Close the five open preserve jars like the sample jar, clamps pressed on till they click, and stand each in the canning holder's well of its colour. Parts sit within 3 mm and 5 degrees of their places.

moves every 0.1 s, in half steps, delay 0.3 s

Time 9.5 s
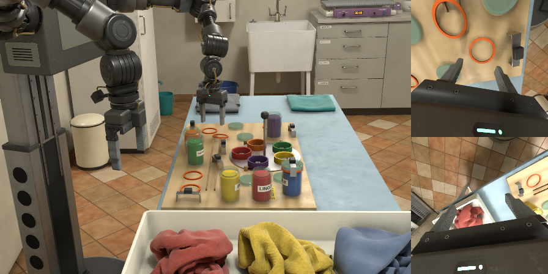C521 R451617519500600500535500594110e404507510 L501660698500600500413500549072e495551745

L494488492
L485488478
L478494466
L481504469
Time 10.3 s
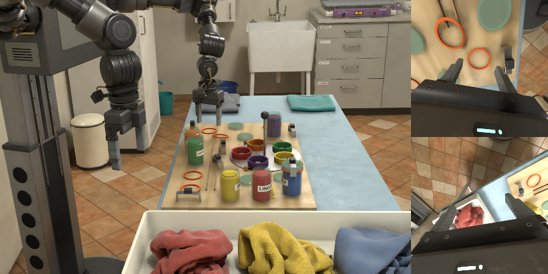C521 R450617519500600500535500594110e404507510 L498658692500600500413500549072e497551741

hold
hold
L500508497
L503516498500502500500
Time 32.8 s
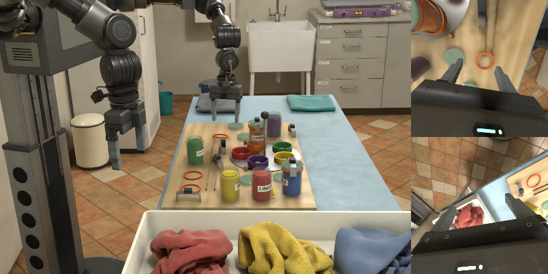C521 R450617519500600500535500594110e404507510 L512650672494599489404498529072e501545726

L498514501
L500506500500502500500
hold
hold
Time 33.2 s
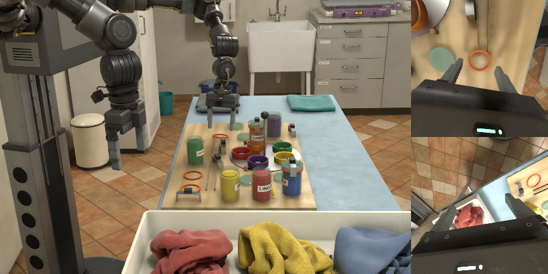C521 R451617519500600500535500594110e404507510 L508658675492599486406497533072e499551731

hold
L499506498
L499514498
L498522497
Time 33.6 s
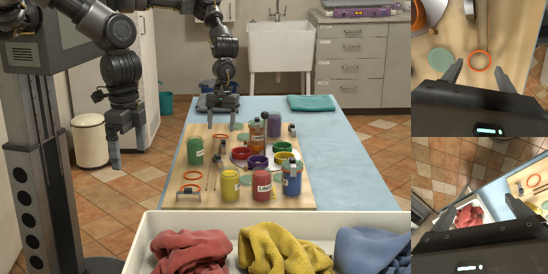C521 R451617519500600500535500594110e404507510 L508658675492599486406497534072e499552731

L498524497
L498520497
L499512498
hold
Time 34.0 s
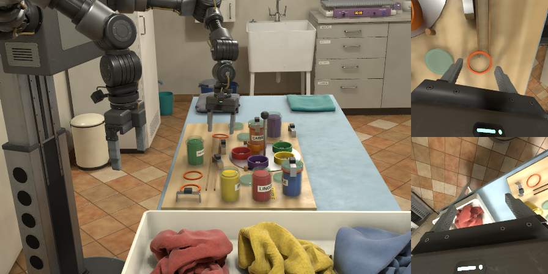C521 R451617519500600500535500594110e404507510 L508661674492599486406497534072e499553730

L500502500
L500500500500500500481
hold
hold
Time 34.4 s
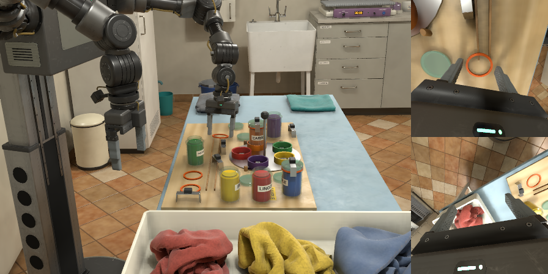C521 R451617519500600500535500594110e404507510 L508663674492599486406497534072e499555729

hold
hold
hold
L500498500500500500492
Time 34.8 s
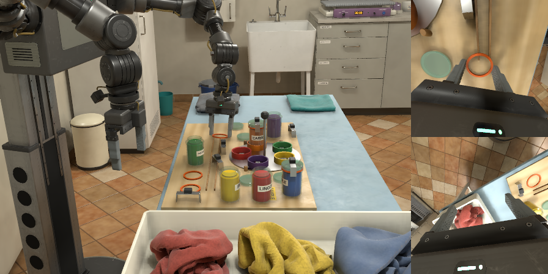C521 R451617519500600500535500594110e404507510 L508664674492599486406497534059e499556729

L499488498
L497476493
L489460470503498498500
L479452445509498495500
L469448423517498492500
L465448408518498491500
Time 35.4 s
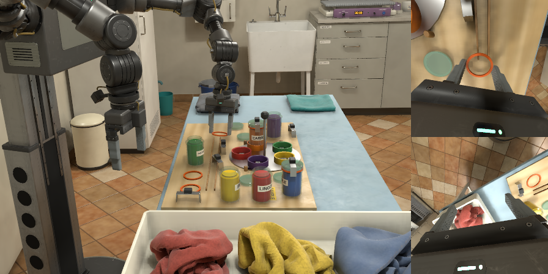C521 R451617519500600500535500594110e404507510 L508660673492599486406497533058e499554729

L461452400517498492500
L460456399512498493500e497468377
L459456397
L459456397502498499500
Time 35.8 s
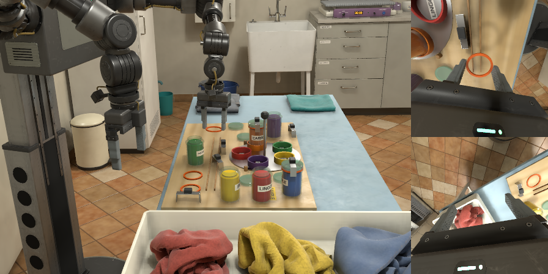C521 R451617519500600500535500594110e404507510 L502650657498600496405499532058e502548714

L459458397
L462464398500498500500
L466478409
L471494426
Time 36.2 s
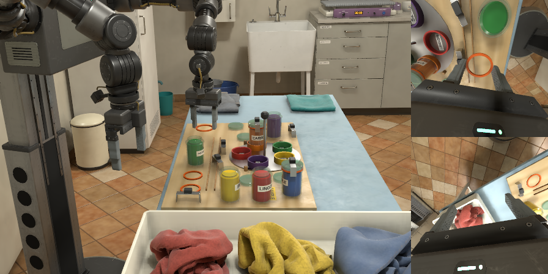C521 R451617519500600500535500594110e404507510 L493641636500600500405500530058e500543691

L481508454
L491516479
L498512497
hold
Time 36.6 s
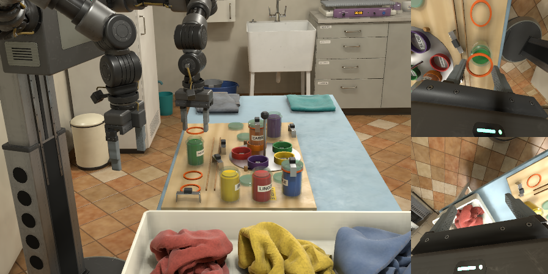C521 R450617519500600500535500594110e404507510 L487638619500600500405500530058e495541674

L500500500
hold
hold
hold
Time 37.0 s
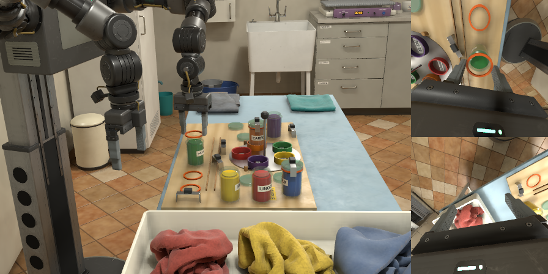C521 R451617519500600500535500594110e404507510 L486640618500600500405500530058e494543672

L500506503
L501514504
L501522504
L500524503
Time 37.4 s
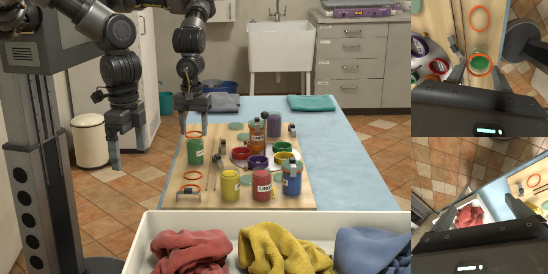C521 R450617519500600500535500594110e404507510 L486640618500600500405500530058e494543671

L500520500
L500514500500500500514
hold
hold
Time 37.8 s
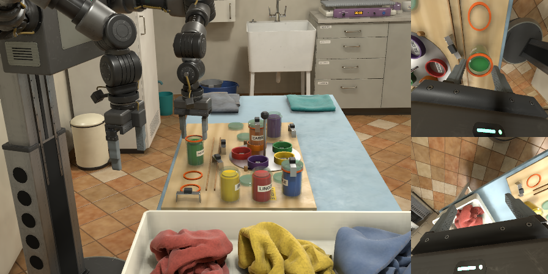C521 R451617519500600500535500594110e404507510 L486644618500600500404500530058e494546671

hold
L500498500
L500488500
L502476503
L507468518
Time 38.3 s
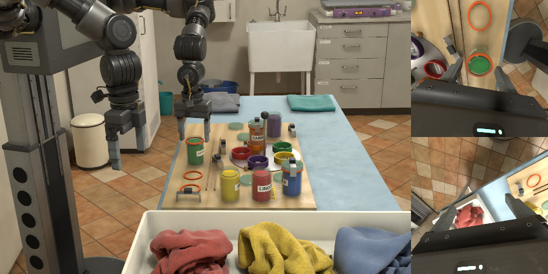C521 R451617519500600500535500594110e404507510 L486645618500600500405500530072e493547671

L512470537
L522486567
L534502591
L545516605500498500500
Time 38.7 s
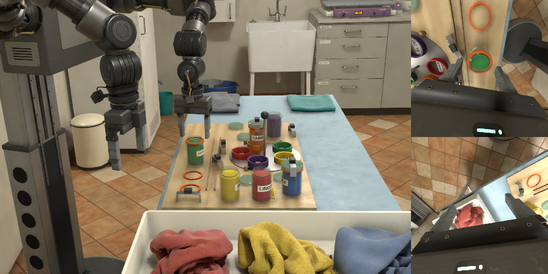C521 R451617519500600500535500594110e404507510 L487642619500600500405500530072e494544673

L551524605
L560528603
L568526594
L577528587e507504569
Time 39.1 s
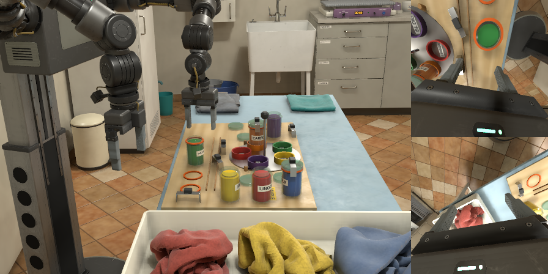C521 R451617519500600500535500594110e404507510 L493641635501600500404501529072e500543688

L585530578501498502500
L592532570
L592534560
L582536547
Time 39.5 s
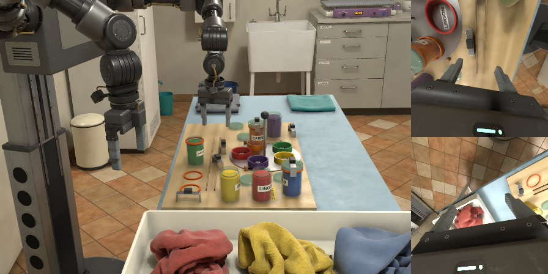C521 R451617519500600500535500594110e404507510 L506647655500600500404500529072e502545706

L566536537
L542530520499500498500
L522524511
L508512504
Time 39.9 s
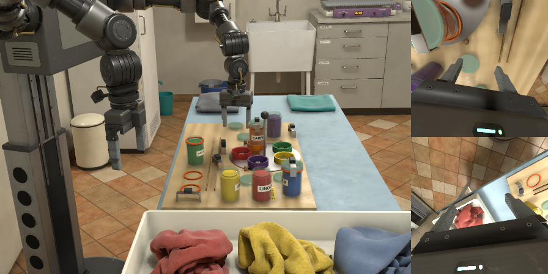C521 R451617519500600500535500594110e404507510 L524654667499600500404499528072e502548711

hold
hold
hold
hold
